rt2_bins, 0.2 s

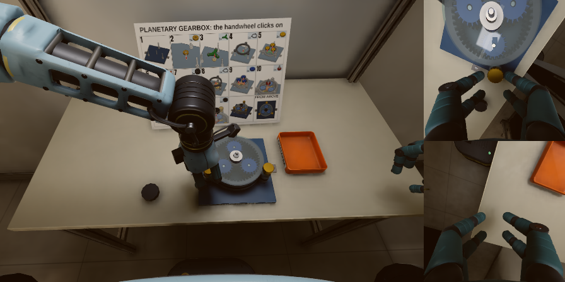R 300 -432 137, 0 0 -100, 94 35 0, 27, tips 19 -22 131, 19 22 131, -19 22 131, -19 -22 131. L 338 19 97, 1 0 -100, -90 -44 -1, 31, tips 19 24 131, 19 -24 131, -19 -24 131, -19 24 131. Base. Head -1 56. Camera 124 -3 536, 56 -1 -83, -2 -100 0

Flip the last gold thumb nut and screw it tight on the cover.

0 128 128 128 128 128 128 192 128 128 128 128 128 128 128 128 128 128 128 128 124 123 128 129 129 215 183 128 128 128 128 128 128 128 128 129 128 127 128 128 128 128 128 128
